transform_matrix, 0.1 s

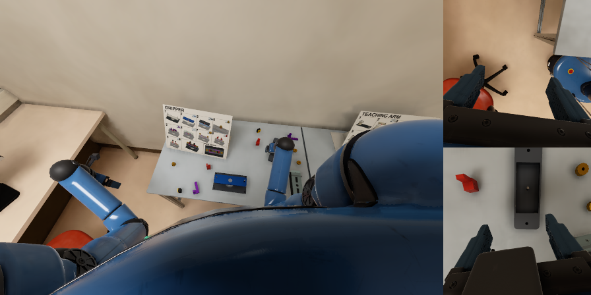R 416 -439 113, 31 -23 -92, -45 -89 7, 84. L 442 458 190, 11 3 -99, -49 -87 -8, 94. Base. Head -16 60. Camera 94 -18 895, 48 -13 -87, -27 -96 0
right matrix: 0.838 -0.449 0.309 0.416 -0.392 -0.891 -0.231 -0.439 0.379 0.073 -0.922 0.113; gripper: 0.084
left matrix: 0.865 -0.489 0.108 0.442 -0.495 -0.869 0.028 0.458 0.080 -0.078 -0.994 0.190; gripper: 0.094
base: 0.000 0.000 0.000
head: -0.273 1.051

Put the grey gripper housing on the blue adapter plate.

right matrix: 0.752 -0.565 0.339 0.430 -0.503 -0.825 -0.258 -0.473 0.426 0.024 -0.905 0.095
left matrix: 0.865 -0.489 0.108 0.442 -0.495 -0.869 0.029 0.458 0.080 -0.078 -0.994 0.190
